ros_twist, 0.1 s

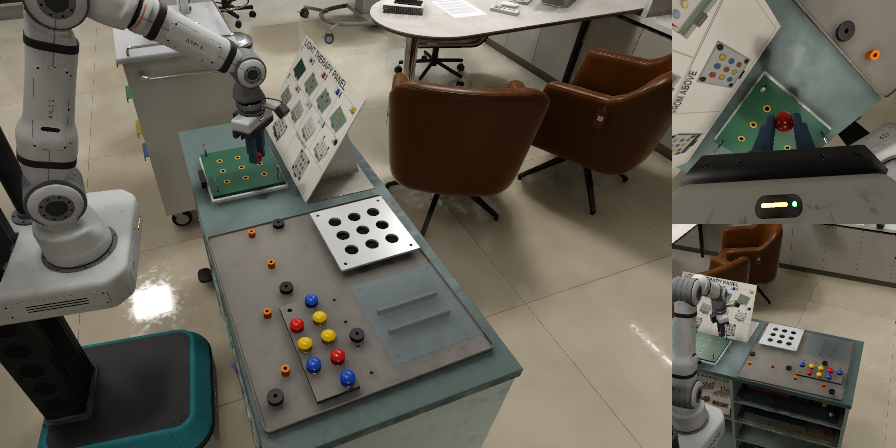R 495 110 109, 0 -1 -100, -59 -81 0, 25. Base. Camera 452 -918 781, 18 73 -66, 97 -22 1

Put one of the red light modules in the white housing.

twist: {linear: {x: -0.009, y: 0.236, z: 0.001}, angular: {x: 0.00, y: 0.00, z: 0.00}}
gripper: {position: 0.000}
cmd_vel: {linear: {x: 0.000, y: 0.000}, angular: {z: 0.00}}
